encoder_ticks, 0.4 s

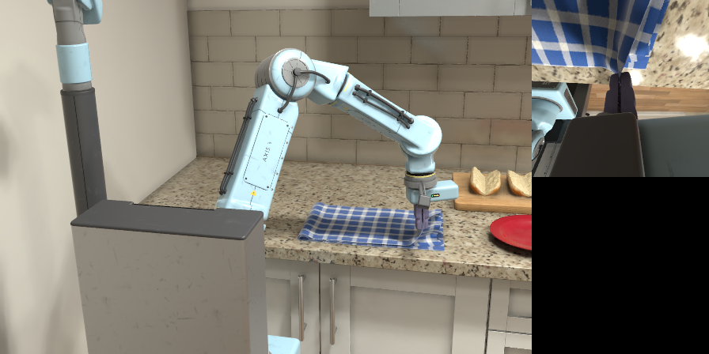R joints 10 29 -43 104 6 62 -100, 420 -327 971, 2 -6 -100, 35 -94 6, 1. Torso joints 460. Base. Camera -974 -384 1541, 91 27 -32, 27 -96 -3
2165,2377,1557,3231,2114,2754,913,1,460,0,0,2048

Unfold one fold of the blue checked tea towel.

2167,2377,1558,3230,2113,2755,913,0,460,0,0,2048
